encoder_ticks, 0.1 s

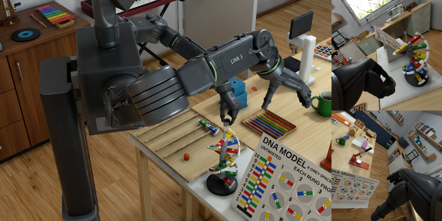R joints -7 126 25 120 102 -57 48, 461 -274 608, 0 0 -100, 100 0 0, 81, tips 13 -10 103, 18 89 104, 3 89 105, -11 90 102, -24 88 86. L joints 57 56 -87 93 100 -35 -28, 469 188 208, -19 -14 -97, -61 79 0, 12, tips 13 -21 104, 13 -54 105, 6 -38 53, -8 -34 48, -18 -34 44. Torso joints 900. Base. Camera 28 -1148 1266, 12 80 -58, 98 -18 -4
1970,3485,2327,3417,3209,1405,2593,81,13,-10,103,18,89,104,3,89,105,-11,90,102,-24,88,86,2692,2686,1055,3107,3190,1647,1731,12,13,-21,104,13,-54,105,6,-38,53,-8,-34,48,-18,-34,44,900,0,0,2048

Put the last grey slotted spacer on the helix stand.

1970,3485,2327,3417,3209,1405,2592,81,13,-10,103,18,89,104,3,89,105,-11,90,102,-24,88,86,2742,2635,1086,3114,3262,1468,1573,0,13,-34,101,14,-42,102,6,-38,53,-8,-34,48,-18,-34,44,900,0,0,2048
